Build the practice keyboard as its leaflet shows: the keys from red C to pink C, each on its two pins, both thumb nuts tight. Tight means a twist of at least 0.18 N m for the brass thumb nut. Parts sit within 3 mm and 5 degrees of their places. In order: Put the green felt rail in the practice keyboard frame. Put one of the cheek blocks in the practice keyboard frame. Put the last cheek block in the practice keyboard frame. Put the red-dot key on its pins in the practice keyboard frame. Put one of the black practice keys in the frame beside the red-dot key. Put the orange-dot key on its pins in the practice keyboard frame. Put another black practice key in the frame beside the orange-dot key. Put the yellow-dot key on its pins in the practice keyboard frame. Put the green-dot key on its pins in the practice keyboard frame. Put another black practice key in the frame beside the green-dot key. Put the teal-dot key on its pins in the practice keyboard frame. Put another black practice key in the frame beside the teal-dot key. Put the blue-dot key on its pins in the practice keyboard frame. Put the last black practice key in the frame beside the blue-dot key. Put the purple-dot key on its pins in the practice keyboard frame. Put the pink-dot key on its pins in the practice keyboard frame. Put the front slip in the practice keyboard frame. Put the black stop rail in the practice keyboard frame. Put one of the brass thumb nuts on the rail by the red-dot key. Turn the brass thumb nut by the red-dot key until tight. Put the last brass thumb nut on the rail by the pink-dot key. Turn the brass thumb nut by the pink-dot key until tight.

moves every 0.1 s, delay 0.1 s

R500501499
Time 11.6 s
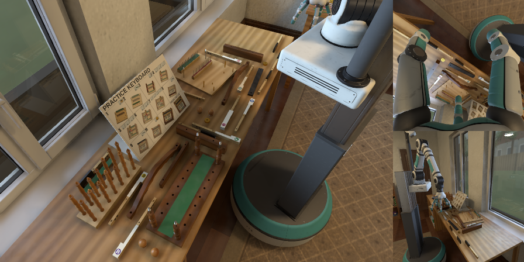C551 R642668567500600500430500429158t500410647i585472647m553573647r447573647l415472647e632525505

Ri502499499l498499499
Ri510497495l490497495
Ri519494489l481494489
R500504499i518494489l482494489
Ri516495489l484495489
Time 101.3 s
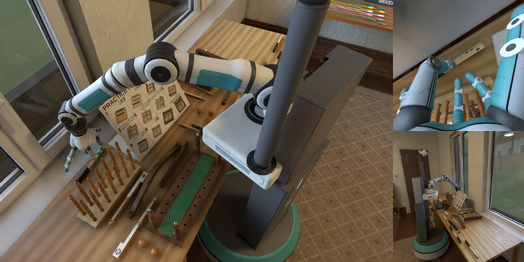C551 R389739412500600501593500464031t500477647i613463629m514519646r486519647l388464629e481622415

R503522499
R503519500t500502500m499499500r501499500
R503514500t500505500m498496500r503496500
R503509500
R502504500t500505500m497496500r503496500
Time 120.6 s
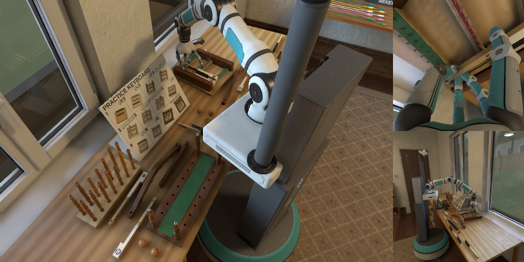C551 R487735566505600497442500419005t500489646i589471645m506508646r495508646l411471645e528619491

R502501499t500523484m490482487r510481486
Rt500510494m496492495r504491495
R502502499t500499500m501500500r501500500
Rr500501500
Rm500501500r499501500
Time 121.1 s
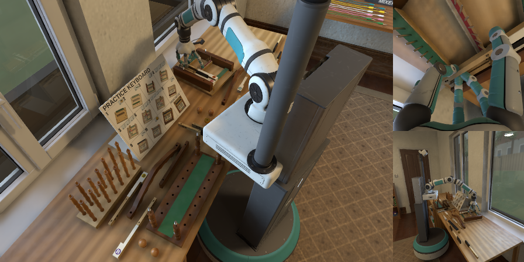C551 R487735566505600497442500419008t500486647i589471645m507509647r494509647l411471645e528619491

Rt500500499m500501499r499501500
Rt500499499m501502499r498502500
Rt500498499r498503500
Rr497503500
Rr497503501
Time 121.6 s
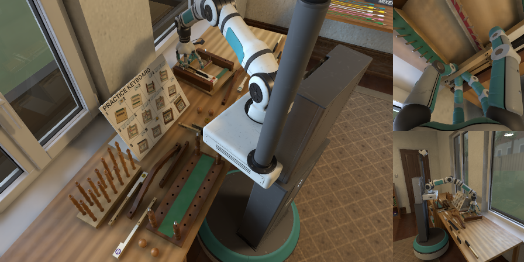C551 R487735566505600497442500419012t500484646i589471645m509511646r493510645l411471645e528619491

Rt500501500r497503501
Rm500501501r498503502
Rr498503502
hold
Rt500499500m501502500r497504502
R501494499t500495500i511497494m504506500r494508502l489496494
R502484499t500495501i515495491m504506501r493509503l484495491
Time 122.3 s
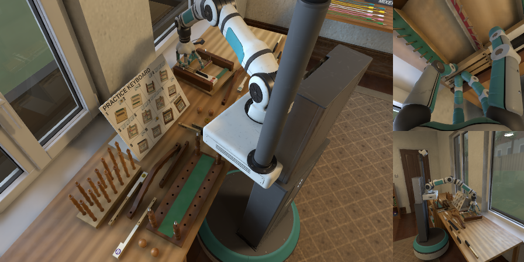C551 R487735566505600497442500419014t500484646i589471645m509512646r492512646l411471645e528618491

R510472498500505500500i515495491m503504501r496505501l482494488
R520466496500513500500i512496491r500500499l488496491
R534470494500526501500i510497492l491497492
R546481491500538501500i504499496r501498499l494498495
R549491490500545501500i504499497
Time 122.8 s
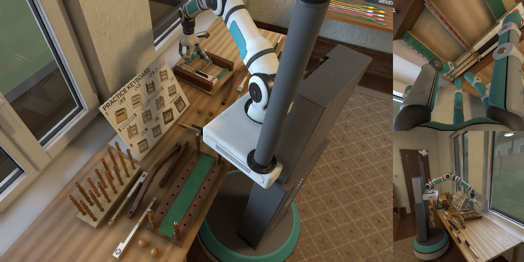C551 R498721563503600496421500438026t500480647i608465634m512517647r487518647l390465632e536602487

R545498491500547500500i504499496l498499498
R541502491499547500500
R538502491499547500500
R537501492500547500500
R535502492500547499500
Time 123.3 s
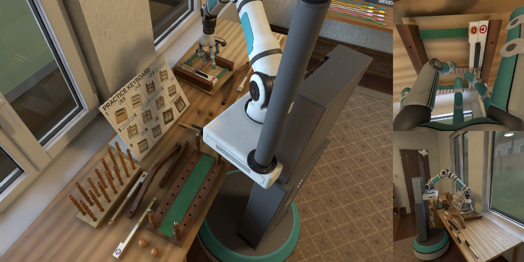C551 R520719558499600495402500522025t500480647i613464629m512517647r488517646l388463629e548593485

R534503492500547499500
R533502493500547500500
R532502493500547500500
R532502493500547499500
R531503492500547499500
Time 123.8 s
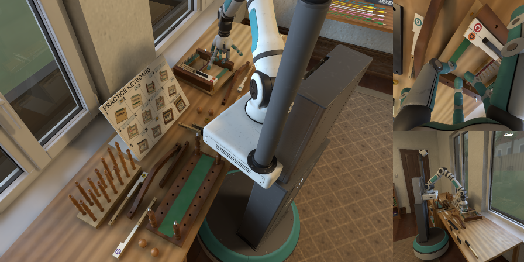C551 R537720554496600498455500589025t500480647i613464629m512517647r488517646l387463629e556588483

R531502493500547499500
R531502494500548499500
R531503493500548500500
R531503493500547500500
R533502493499547500500
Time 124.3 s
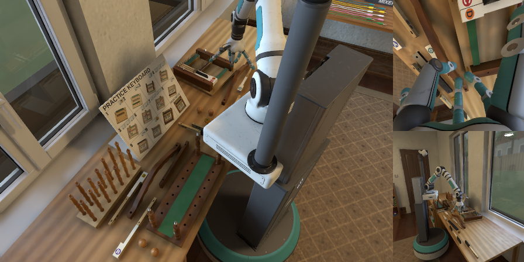C551 R554721550497600501542500591025t500480647i613464629m512517647r488517646l387463629e564585481

R534502493499547499500
R535502493499547499500
R537503492499547500500
R540503492499547500500
R543505490499547500500
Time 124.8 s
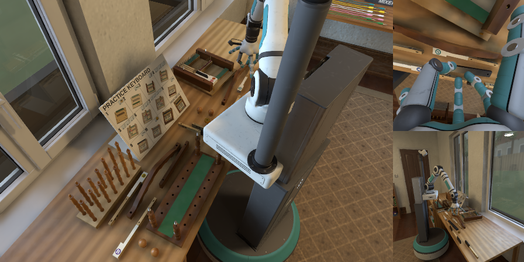C551 R572722546499600501597501525025t500480647i613464629m512517647r488517646l387463629e573584479

R546508489499546500500
R545514490499540499500
R541519492499531499500
R528522495500519500500
R515522497500509500500
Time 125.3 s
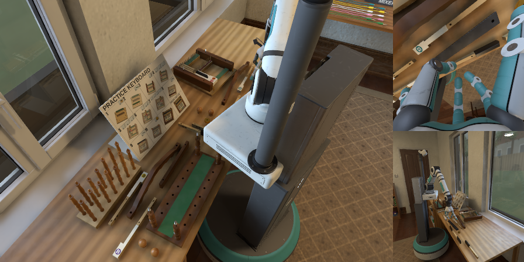C551 R594728541499600500589501455025t500480647i613464629m512517647r488517646l387463629e584588481

R505515499
hold
R501501500
R502501500
hold
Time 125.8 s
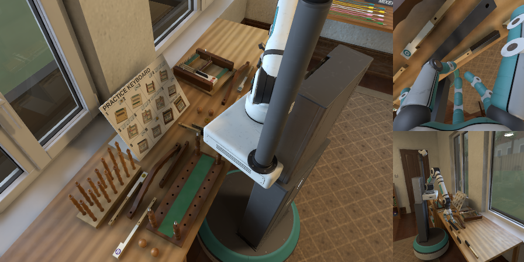C551 R596733541500600500587500451025t500480647i613464629m512517647r488517646l387463629e584590483

hold
hold
R501502501
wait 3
R502509499
R503518499500499500500
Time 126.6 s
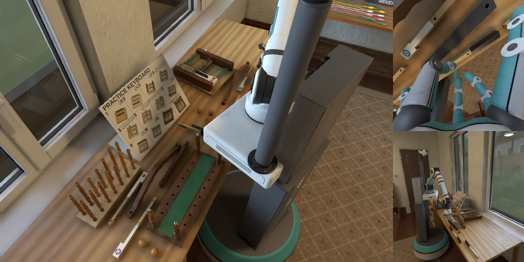C551 R596733541500600500587500451025t500480647i613464629m512517647r488517646l387463629e585591483

R503525499
R502526499500499500500
R501524499
R501521500t500502500m499498500r501499500
R501515500t500506500m497496500r503497500
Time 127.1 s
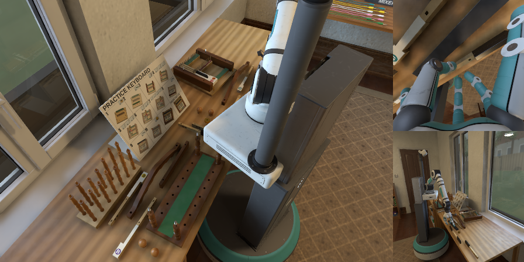C551 R597744540500600500588500453025t500480647i613464629m512517647r488517646l387463629e586597488

R501510500
R501506500t500506500m497496500r503496500
R501504500t500506500m497495500r503496500
Rt500506500m497495500r502496500
Rt500503499m496495499r503496500
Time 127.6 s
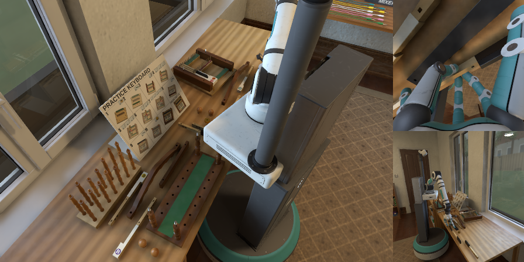C551 R597749540500600500588500453012t500488648i613464629m509512647r491513647l387463629e586601490

Rt500507496i499500501m496495496r503496497l501500501
Rt500517488i496501504m491487490r508488491l503501503
Rt500526480i494502505m487481483r512482484l506502505
R502500500t500527479i494502505m486479483r513480484l506502505
R501492500i494502505l506502505
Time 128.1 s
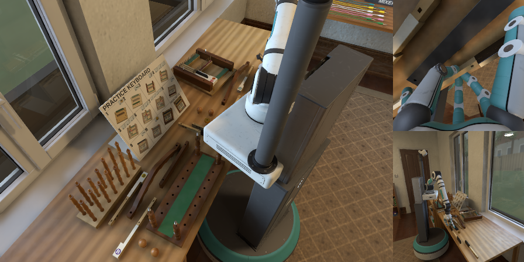C551 R597749540500600500588500453007t500490646i610464632m506510646r493511646l390464631e586601490

R500481500i494502505m487479483r512481485l506502505
R497468501500497500500i494502505m488479483l506502504
R493459503500491500500i494502504r511481485l506502504
R481456505500477500500i494502504l506502504
R470460507500463500500l507502504
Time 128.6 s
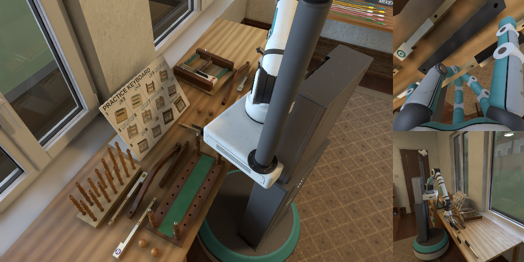C551 R594733541500600501592500462006t500490646i600468640m506510646r494511645l400467639e582588482

R464472509499455500500i495502503l507502504
R463484510499452501500r511480485l507502504
R464493510499452501500i496501502l506502503
R466497510500452500500
R467499509500452500500i497501501
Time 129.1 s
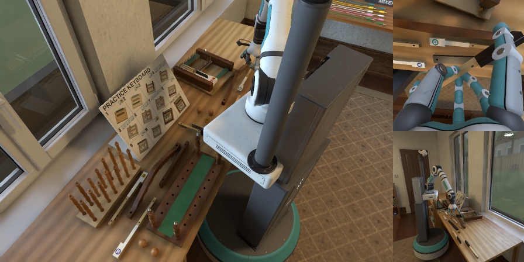C551 R574722546500600500589500545006t500490646i594470643m506510646r494511645l409470644e571584480

R469500508500452501500
R471500508500453501500i497501501m489478483
R471500508500453501500
R471500507500452500500
R471499507500452500500
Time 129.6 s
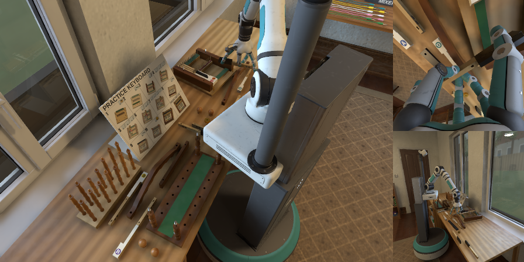C551 R557721550500600500521500598006t500490646i590471644m506510646r494510645l411471645e563585481

R472499506500452501500
R473499507500452501500
R473499507500452500500i499500501r510480485
R472500507500453500500
R471500508500453500500
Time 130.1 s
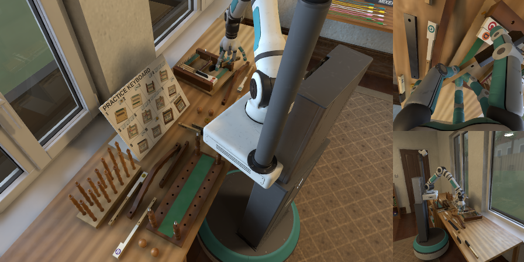C551 R541720553500600500436500577006t500490646i590471645m506510646r494510645l411471645e555587482

R470500508500452501500
R469499508500452501500
R469499508500452500500m490477483r509480485
R466498508500452500500
R464499508500452501500
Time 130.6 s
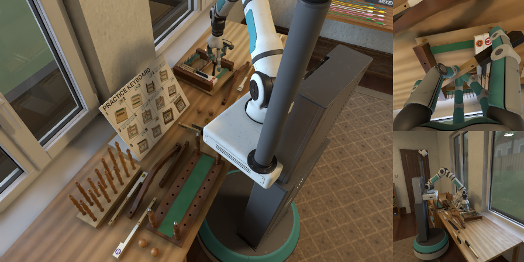C551 R524719558500600500400500498006t500490646i589471645m506510646r494510645l411471645e547592484

R460500509500453501500
R457502511501454500500
R458509510501460500500
R463515509500469501500
R477519506500482501500
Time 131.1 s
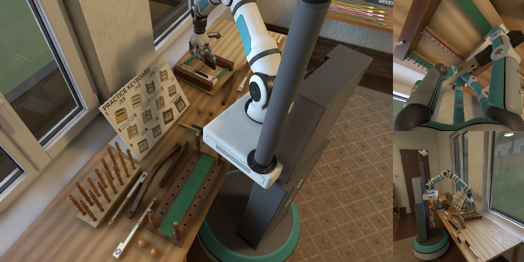C551 R501721563501600500433500426006t500490646i589471645m506510646r494510645l411471645e536602487

R490519503
R498512501500499501500m491477483r508479486
hold
R502500500501500500500
hold
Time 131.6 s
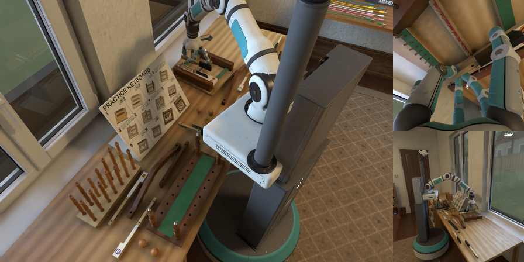C551 R496727564500600500441500419006t500490646i589471645m506510646r494510645l411471645e534606489

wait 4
R501500500
hold
hold
hold
R502503500497500497500
R502505499496500494500m492476483r507479486
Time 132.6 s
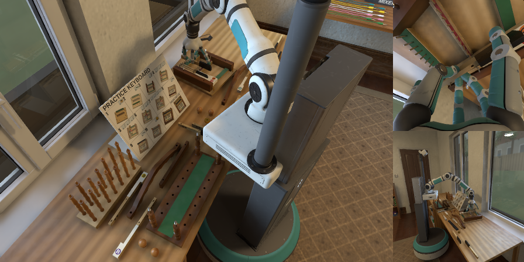C551 R496727564501600500441501419006t500490646i589471645m506510646r494510645l411471645e534607489

hold
R502501500
hold
hold
hold
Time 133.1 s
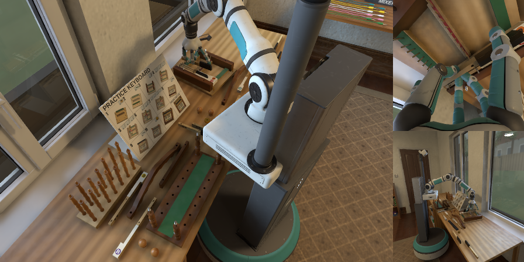C551 R496728564506600497441501419006t500490646i589471645m507509646r494510645l411471645e533609490

R501501500499500500500
R501503499499501499500
R501505499
R500506500
R500506500m493476483r506479486
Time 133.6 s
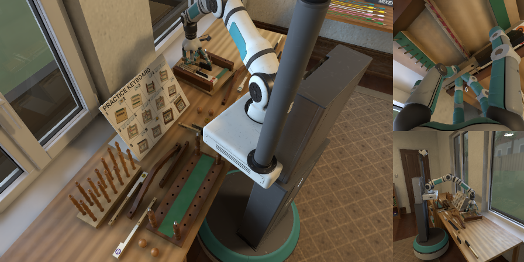C551 R496730564507600496441501420006t500490646i589471645m507509646r494510645l411471645e532611490

R501506500
R502505500
R502506500
R502507500r505480487
R501507501
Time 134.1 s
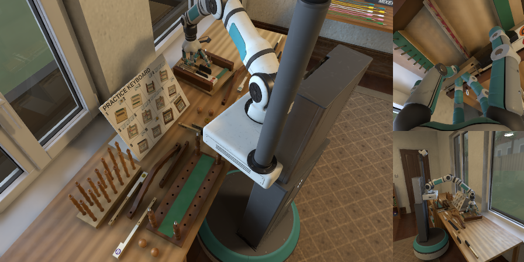C551 R496732564506600496441501420006t500490646i589471645m507509646r494510645l411471645e532613491

R501506501
R501505500
R502505499
R502506500
R502506500
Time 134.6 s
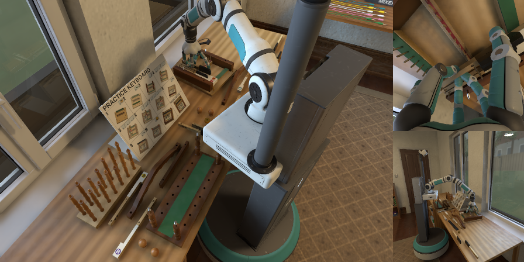C551 R496735564507600496441501420006t500490646i589471645m506509646r494509645l411471645e531615491

hold
R501500500
hold
R502501500t500527479m494476484r504480488
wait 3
Rt500521485m492484489r504485491
Rt500508496m499493497r501495498
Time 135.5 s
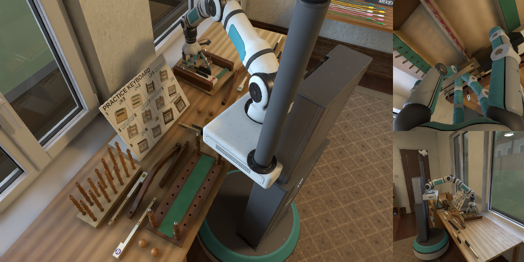C551 R496735564507600496441501420006t500489646i589471645m506509646r493510645l411471645e531615491

R502500500t500499500m501500500r499500500
Rm501500500
Rt500499499m501500499r499500499
Rm501500499r499500499
Rt500499499m501501499r499501499
Rt500499500
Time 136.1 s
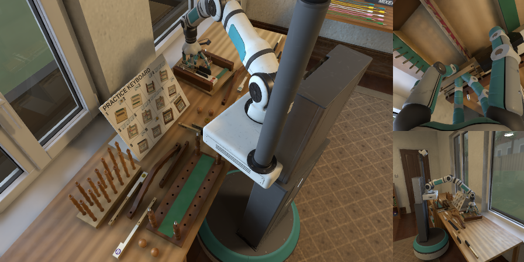C551 R496735564507600496441501420011t500487646i589471645m508512646r492512645l411471645e531615491

Rm501500500r499500500
hold
hold
hold
R501499500
R501491500t500499500i511497494l490497494
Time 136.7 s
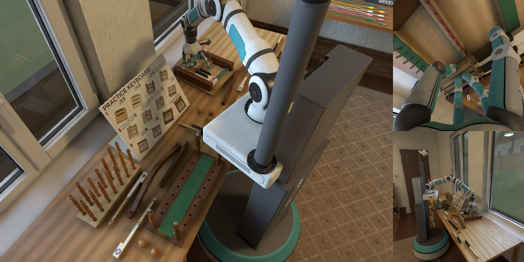C551 R496735564507600496441501420013t500486646i589471645m509512646r491512645l411471645e532615491

R501480499t500498500i513496492r500500501l484495491
R501466499i513496492m501501500
R501456499i512496491l489497492
R501446498500502500500i511496491m501501501r500500501l491497493
R500442493499505500500i509497493l492498494
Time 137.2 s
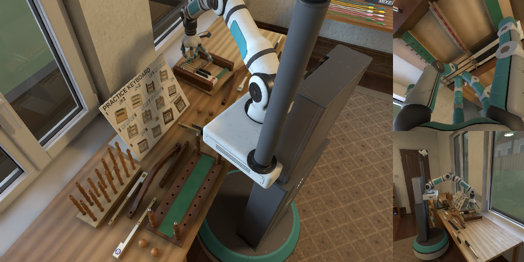C551 R496718564507600497440501420015t500484646i605466636m509513646r491513646l394466635e534602486

R497446479499506500500
R494456463500508500500i503499498l498499498
R490474449500509501500
R489492440499510501500
R488504437499512500500i501500499
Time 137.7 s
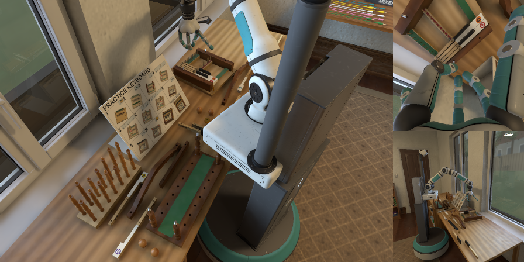C551 R493696549505600497431501428016t500484646i612463630m510513647r491513647l388463630e536585473

R488508437500513500500
R488510437500513501500
R488510436500514501500
R488510437499515501500
R488510438499515501500
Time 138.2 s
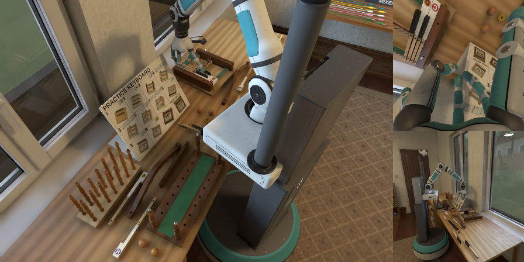C551 R484700511503600496414501449016t500484646i611464631m510513647r491513647l387463629e536571453

R487509438500516501500
R487508437500516501500
R488509436500516501500
R488510437500516500500
R488510438500516500500
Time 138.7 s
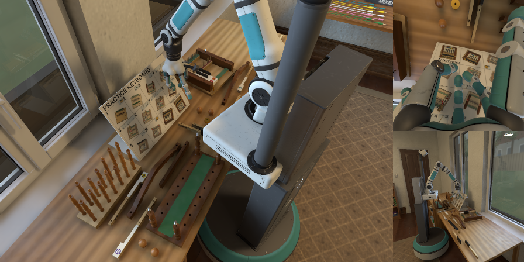C551 R477705477501600497403501477016t500484646i611464631m510513647r491513647l387463629e534566438

R488509438500516501500
R488509437500516501500
R488510436500516501500
R487510437499515501500
R487510438499514501500
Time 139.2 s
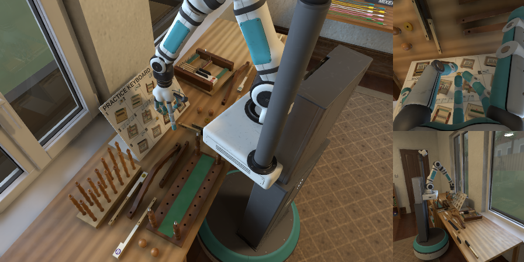C551 R470710443500600499400501507016t500484646i611464631m510513647r491513647l387463629e531565426

R487510438500514500500
R487510437500513500500
R487509436499512501500
R488509436499511501500
R487509437500509500500
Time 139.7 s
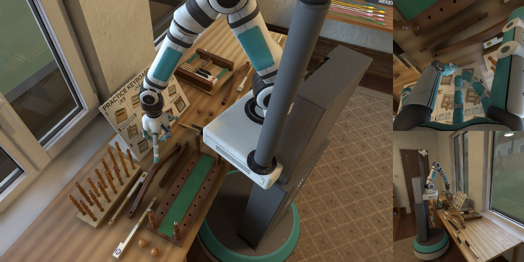C551 R462715409500600499405500531016t500484646i611464631m510513647r491513647l387463629e523568412

R487511439500508500500
R488513446499507500500
R490514456499505501500
R493515470
R497514482499501500500
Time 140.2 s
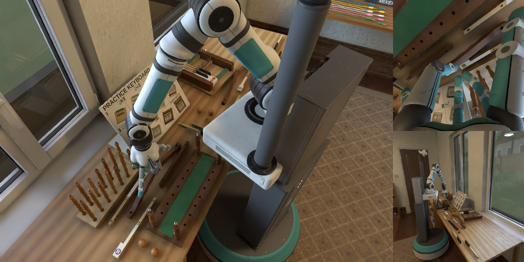C551 R456721381500600500410500543016t500484646i611464631m510513647r491513647l387463629e515575399

R499509493
hold
hold
R501500500
hold
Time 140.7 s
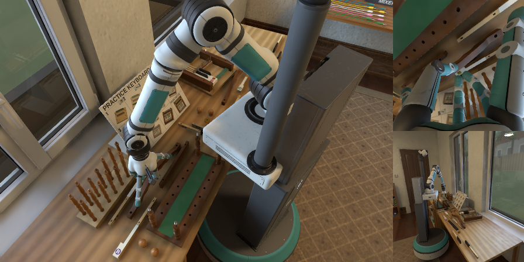C551 R455725378500600499410500544016t500484646i611464631m510513647r491513647l387463629e513577398

hold
hold
R501500500
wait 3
Rt500502500i498500501r500501500l504502503
Rt500511499i484506512m500500502r500502502l520509516
Rt500528493i448520525m503505507r498506506l554522527
Rt500534487i429527521m502504507r498507507l573530523
Rt500529486i440523512m504507506r497508506l567527512
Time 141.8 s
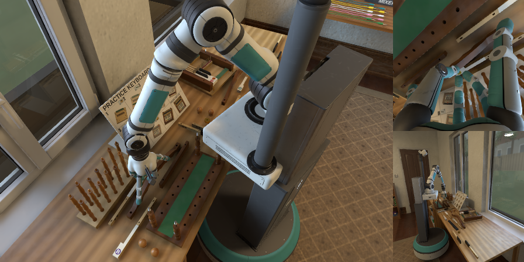C551 R455725378500600499410500544012t500495645i592471645m511515650r490515649l405471644e513577398

Ri463514501m501502502r499503503
Rt500507494i483506498m501502501r500501501l520507498
Rt500504497i490504498l509503498
hold
R501497503
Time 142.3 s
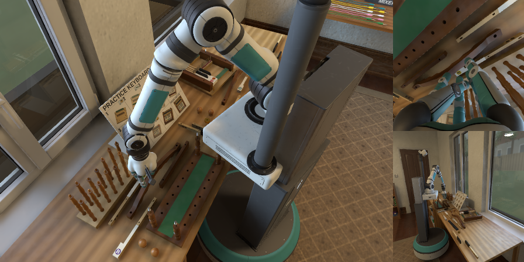C551 R455725378500600499410500544034t500525630i528495656m514521655r487522655l472498656e513577398

R501492509501501501500
R501492521503504502500
R500497533505508503500
R500507543508512503500
R499516549511515504500
